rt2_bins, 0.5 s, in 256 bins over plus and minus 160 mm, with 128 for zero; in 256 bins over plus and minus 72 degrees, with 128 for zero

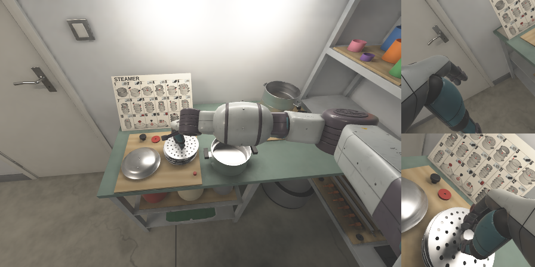R 693 16 83, 0 0 -100, 97 26 0, 22, tips 21 36 153, 34 75 154, 9 81 154. L 498 665 263, 0 0 -100, -100 0 0, 119, tips 21 14 152, 30 -130 154, 6 -130 154. Base. Head -8 47. Camera 184 -11 683, 68 -9 -73, -14 -99 0

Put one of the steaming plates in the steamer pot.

0 128 128 128 128 128 128 244 129 137 125 127 124 127 128 124 126 128 128 128 128 128 128 0 128 128 128 128 128 128 128 128 128 128 128 128 128 128
